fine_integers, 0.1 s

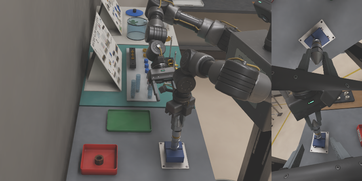R 452 -44 1075, -1 81 -59, 100 2 0, 70. L 450 77 1023, 0 0 -100, -93 -38 0, 30. Camera 949 1050 1900, -26 -79 -56, -96 28 5
45234,-4355,107489,-16365,-16662,-8405,6997,45029,7740,102256,-26063,17518,9,2950

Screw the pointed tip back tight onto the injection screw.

45247,-4337,107518,-16362,-16661,-8405,6997,45038,7727,102270,-20537,23756,6,0
